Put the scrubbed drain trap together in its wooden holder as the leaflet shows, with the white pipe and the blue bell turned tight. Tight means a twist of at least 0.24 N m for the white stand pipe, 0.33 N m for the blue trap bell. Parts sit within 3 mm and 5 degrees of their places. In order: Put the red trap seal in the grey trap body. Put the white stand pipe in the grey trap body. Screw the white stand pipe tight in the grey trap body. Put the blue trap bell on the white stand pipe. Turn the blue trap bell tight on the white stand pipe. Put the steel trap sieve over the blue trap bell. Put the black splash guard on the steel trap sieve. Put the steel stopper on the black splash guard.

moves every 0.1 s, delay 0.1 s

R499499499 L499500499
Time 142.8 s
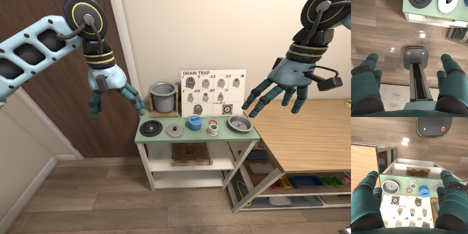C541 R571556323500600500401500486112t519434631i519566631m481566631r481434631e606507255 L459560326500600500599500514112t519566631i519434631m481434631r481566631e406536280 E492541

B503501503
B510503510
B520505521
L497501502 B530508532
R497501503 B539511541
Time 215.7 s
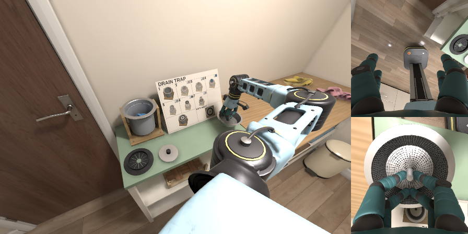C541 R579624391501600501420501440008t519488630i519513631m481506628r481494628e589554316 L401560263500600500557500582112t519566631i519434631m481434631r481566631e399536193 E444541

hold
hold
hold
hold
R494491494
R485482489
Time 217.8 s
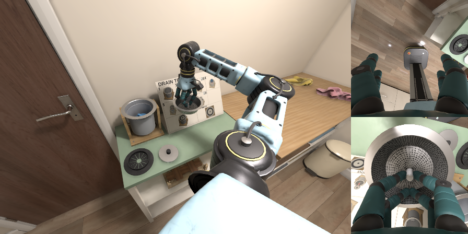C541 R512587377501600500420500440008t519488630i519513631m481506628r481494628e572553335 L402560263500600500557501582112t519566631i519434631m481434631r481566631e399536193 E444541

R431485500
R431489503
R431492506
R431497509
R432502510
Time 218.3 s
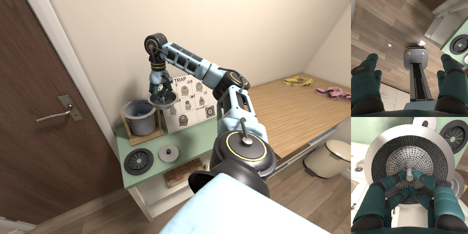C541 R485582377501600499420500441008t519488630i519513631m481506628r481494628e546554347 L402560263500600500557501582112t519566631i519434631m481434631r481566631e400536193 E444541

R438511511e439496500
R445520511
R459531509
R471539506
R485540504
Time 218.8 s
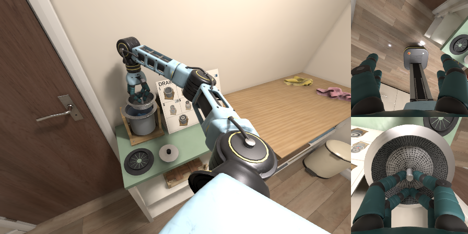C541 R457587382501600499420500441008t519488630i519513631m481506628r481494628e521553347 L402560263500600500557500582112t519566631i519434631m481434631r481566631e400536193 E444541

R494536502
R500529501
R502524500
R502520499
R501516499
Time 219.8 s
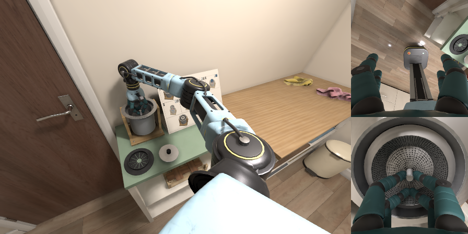C541 R453607384501600500420500440008t519488630i519513631m481506628r481494628e519560347 L402560263500600500557500582112t519566631i519434631m481434631r481566631e400536193 E444541

Rt500506498i500490496m500494497r500506497
Rt500499500i500500501m500501500r500501500
Rt500498500i500502500m500502500r500498500
Rt500496500i500504500m500504500r500496500
Rt500492500i500507499m500509501r500490501
Ri500508500m500510502r500489502
Ri500504500m500510502r500490502
hold
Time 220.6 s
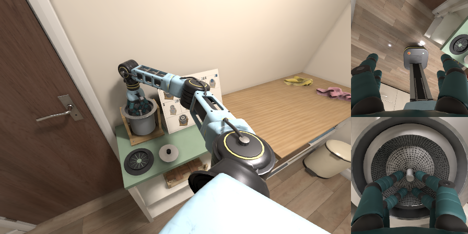C541 R453607384501600500420500440023t519481631i519520631m481514630r481486629e520560347 L402560263500600500557500582112t519566631i519434631m481434631r481566631e400536193 E444541

Rm500504501r500496501
hold
hold
Rm500501500
hold
R501499498
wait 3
R502489493
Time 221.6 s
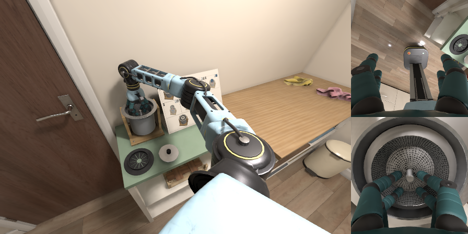C541 R453607384501600500420500440026t519479631i519521631m481521631r481480631e520560347 L402560263500600500557500582112t519566631i519434631m481434631r481566631e400536193 E444541

R503479485
R505469470500498500500
R507465456500497500500t500494500i500506500m500507500r500493500
R509467444500497500500t500482500i500518500m500519500r500481500
R510473437500497500500t500471500i500529500m500530500r500470500
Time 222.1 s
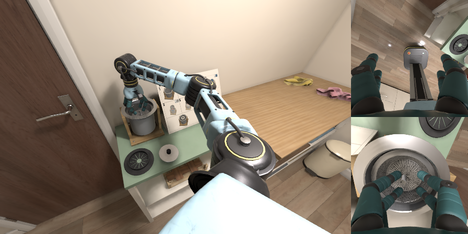C541 R454597374500600501421501439031t519476631i519523631m481523631r481477631e524558348 L402560263500600500557500582112t519566631i519434631m481434631r481566631e400536193 E444541

R509482433499496500500t500467500i500535500m500535500r500465500
R508491431498496499500t500475500i500528500
R507504433498496499500r500484499
R507517437498496499500i500507499
R505532446498496500500
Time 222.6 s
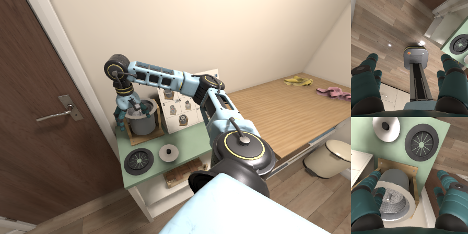C541 R458593347500600502424501435106t519439631i519560632m481560632r481440631e531558348 L402560263500600500557500582112t519566631i519434631m481434631r481566631e400536193 E444541

R504545455498496500500
R502555465499496500500
R501561473
R500559482499497500500e500516498
R500553489
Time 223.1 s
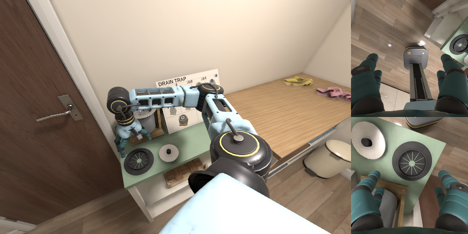C541 R459614331500600501427501431107t519438631i519562631m481561631r481439631e533564348 L402560263500600500557500582112t519566631i519434631m481434631r481566631e400536193 E444541

R500540495
R500526497
R500513498
hold
hold
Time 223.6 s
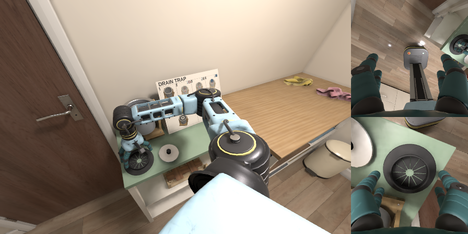C541 R458627329500600500429500430107t519438631i519562631m481561631r481439631e532569347 L402560263500600500557500582112t519566631i519434631m481434631r481566631e400536193 E444541

hold
R501506500t500502500i500499500m500499500r500501500
R501513500t500504501i500494502m500494502r500506502
R501519500t500503500i500497500m500498500r500503500
R501521500t500504501i500493501m500494501r500507501
R501519500t500500499i500500499m500501499r500500499
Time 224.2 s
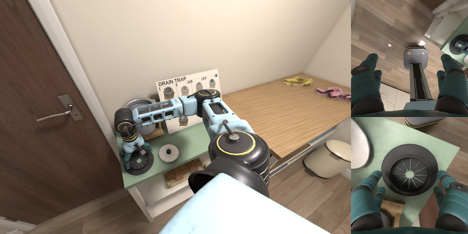C541 R458631329500600500429500430101t519441632i519558632m481558632r481442632e532570347 L402560263500600500557500582112t519566631i519434631m481434631r481566631e400536193 E444541

R501516499t500503501i500495501m500496501r500505501
R500510499t500499499i500503499m500502499r500497499
hold
Ri500503499
Rt500504499i500496499m500497499r500503499
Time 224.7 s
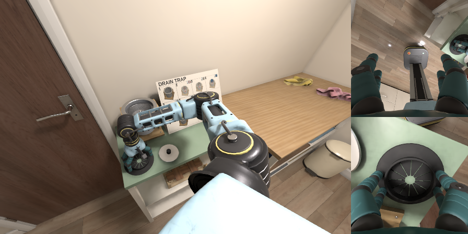C541 R458637329500600500429500430098t519442631i519557632m481557632r481443632e532572346 L402560263500600500557500582112t519566631i519434631m481434631r481566631e400536193 E444541

Rt500505500
Rt500506500i500495500m500496500r500505500
Rt500506500i500495500m500495500r500505500
Rt500501500i500499500m500495500r500506500
Rm500499500r500501500
Rt500506501i500492501m500493501r500507501
Rt500511501i500484502m500486502r500513502
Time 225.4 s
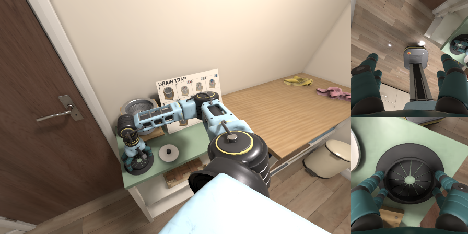C541 R458637329500600500429500430089t519448631i519553631m481554631r481448631e532572346 L402560263500600500557500582112t519566631i519434631m481434631r481566631e400536193 E444541

Rt500515501i500479501m500480502r500520501
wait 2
R501491499
R500481499m500481501
R500469499
R500463499
R501463499
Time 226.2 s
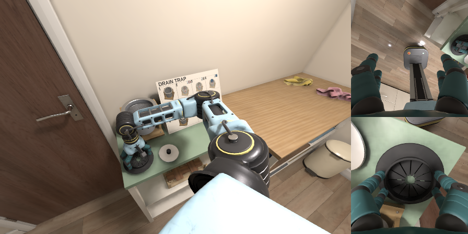C541 R458633329500600500429500430087t519449631i519552631m481553631r481449631e533571347 L402560263500600500557500582112t519566631i519434631m481434631r481566631e400536193 E444541

R501469499
R501480499
hold
hold
hold
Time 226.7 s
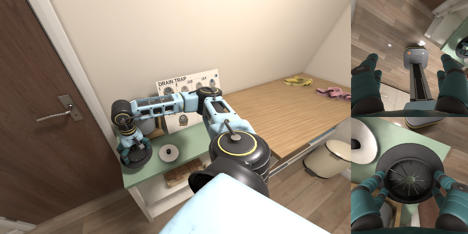C541 R458621329500600500429500430087t519449631i519552631m481553631r481449631e533567347 L402560263500600500557500582112t519566631i519434631m481434631r481566631e400536193 E444541

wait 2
R500492499
R500482499
R500466500
R501453502
R502442506
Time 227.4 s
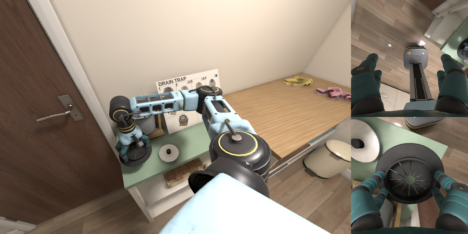C541 R458616329500600500429500430087t519449631i519552631m481553631r481449631e533566347 L402560263500600500557500582112t519566631i519434631m481434631r481566631e400536193 E444541

R503438511e495478502
R504438520
R503442528
R502450539e497478500 Le500500502
R500459547e496477500
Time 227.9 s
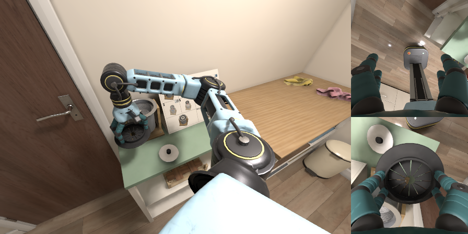C541 R459594335500600500429500430087t519449631i519552631m481553631r481449631e532558348 L402560263500600500557500582112t519566631i519434631m481434631r481566631e400536193 E444541

R499471556e497477499
R497483562
R496497564
R494506563
R494516558
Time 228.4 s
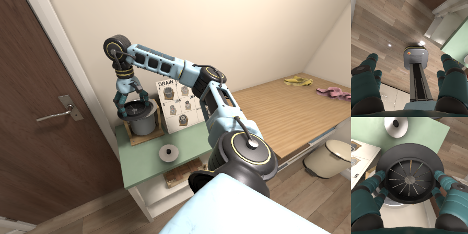C541 R458580359500600499429499430087t519449631i519552631m481553631r481449631e530550348 L402560263500600500557500582112t519566631i519434631m481434631r481566631e400536193 E444541

R494521551
R496523536
R497523522
R499522510
R500521504
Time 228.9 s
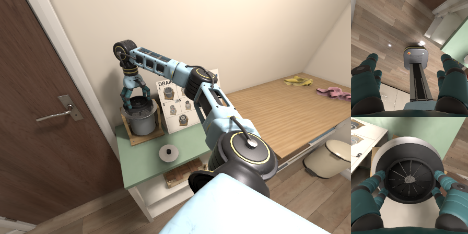C541 R456589379501600499429499430087t519449631i519552631m481553631r481449631e523552347 L402560263500600500557500582112t519566631i519434631m481434631r481566631e400536192 E444541

R501520500
R501519499
R501518499
R501515499
R501509499
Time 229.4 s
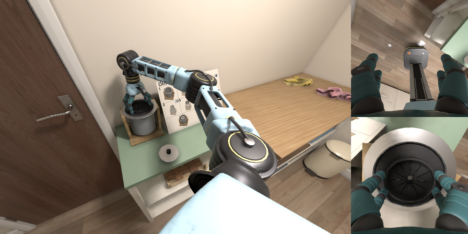C541 R456598380500600500429500430087t519449631i519552631m481553631r481449631e524555348 L402560263500600500557500582112t519566631i519434631m481434631r481566631e400536193 E444541

hold
hold
R500502499
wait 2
Rt499506501i500490501m500490501r500509501
Rt500501500i500501500m500501500r500501500
R500501499t500498500i500502500m500502500r500498500
Rt500496500i500504500m500504500r500496500
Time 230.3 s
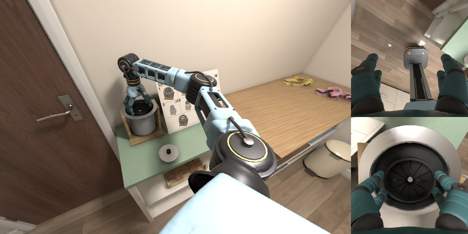C541 R456600381500600500429500430090t519448631i519554631m481555631r481448631e524556348 L402560263500600500557500582112t519566631i519434631m481434631r481566631e400536193 E444541

Rt500494500i500505500m500505500r500495500
Rt499494500m500505500r500495500
Rt499495500m500505500r500495500
Rm500504500r500496500
Rm500504499r500496500
hold
Rt500502500i500496501m500499500r500502500
Rt500507501i500489502m500490502r500511501
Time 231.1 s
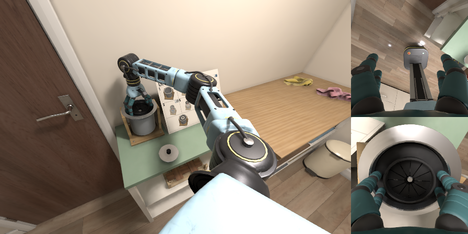C541 R455600381500600500429500430102t519441631i519559631m481561631r481442631e524556348 L402560263500600500557500582112t519566631i519434631m481434631r481566631e400536193 E444541

Rt500512502i500482502m500482503r500518502
Rt500512502i500482502m500481503r500519502
R501499499t500506501i500489501m500490501r500510501
R503491496t500503500i500493500m500496500r500506500
R506481492t500502500i500496500m500498500r500504500
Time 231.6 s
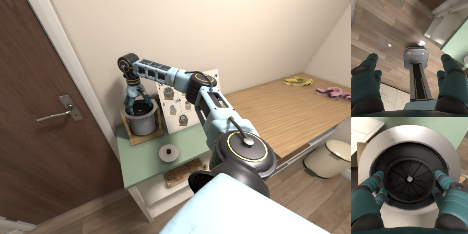C541 R456599381500600500429500430089t519447632i519552632m481553632r481448632e524556348 L402560263500600500557500582112t519566631i519434631m481434631r481566631e400536193 E444541

R514472482t500501500i500497500m500501500r500502500
R524470470t500501500i500495500m500497500r500504500
R536475457t500505500i500490501m500491501r500511501
R543484449t500509501i500485501m500483502r500520502
R545500447499501499500t500512500i500484500m500483500r500518500
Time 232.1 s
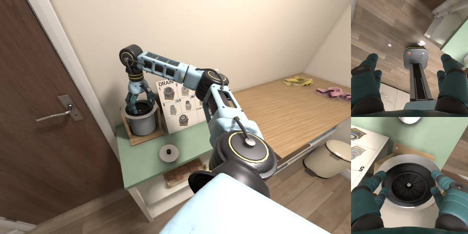C541 R464590370499600501429500430080t519450632i519546632m481550632r481452632e534554348 L402560262500600500557500582112t519566631i519434631m481434631r481566631e400536192 E444541

R545515449t500511500i500485499m500485499r500515499
R543529453t500504499i500498499m500500498r500502499
R541539457t500510499i500494499m500493498r500505499
R537548462t500511499i500494499r500505499
R533554468t500512499i500495499m500489499
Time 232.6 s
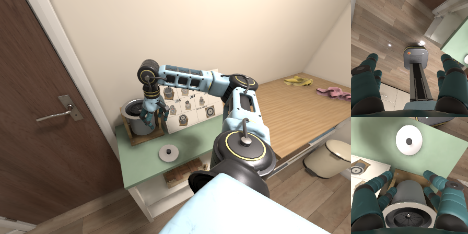C541 R482599351500600502428501431052t519464631i519532631m481536631r481467631e556555344 L402560263500600500557500582112t519566631i519434631m481434631r481566631e400536193 E444541

R526558476t500505500i500496500m500495500r500505500
R520558483499501500500t500503500m500495500
R512548489t500503499i500493499m500495499r500506499
R507535494t500501500i500499500m500499500r500501500
R503519497m500499500
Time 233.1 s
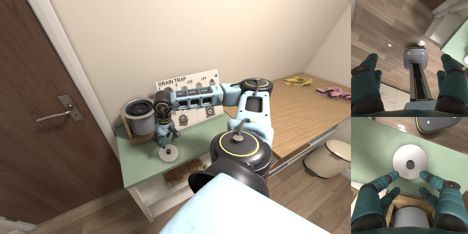C541 R491622343500600500427501431035t519474630i519525631m481526631r481474631e566556339 L402560263500600500557500582112t519566631i519434631m481434631r481566631e400536193 E444541

R501508498
hold
hold
hold
R499506499t500502500i500497500m500497500r500503500
R498513499t500506499i500490498m500491498r500509498
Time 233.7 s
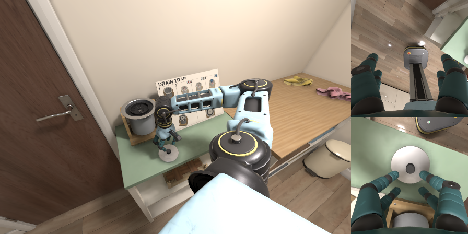C541 R491626342500600500427500431037t519473631i519526631m481526631r481473631e566556339 L402560263500600500557500582112t519566631i519434631m481434631r481566631e400536193 E444541

R498519499t500502499i500496499m500497499r500504499
R498520499t500507498i500489497m500490497r500510497
R499519499t500499501i500503501m500503501r500498501
R500517499
R500511499m500505502r500495502
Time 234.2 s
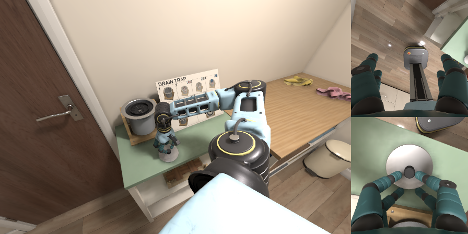C541 R490634342500600500427500431024t519478630i519519630m481520630r481481630e564558340 L402560263500600500557500582112t519566631i519434631m481434631r481566631e400536193 E444541

hold
hold
Rt500505500i500495500m500496500r500505500
Ri500495500m500495500r500505500
Rt500505500r500505500
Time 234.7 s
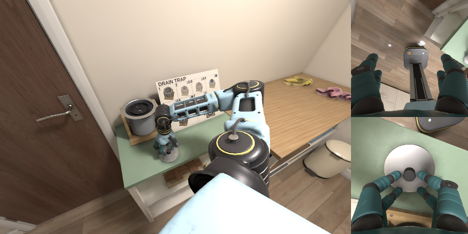C541 R490636343500600500427500431027t519478631i519521631m481522631r481479631e564558340 L402560263500600500557500582112t519566631i519434631m481434631r481566631e400536193 E444541

Rt500505500i500495500m500495500r500505500
Rt500505500i500495500m500495500r500505500
Rt500503500i500499500r500505500
R501500499t500500499m500495500r500505500
Rt500500499i500500499m500495500r500505500
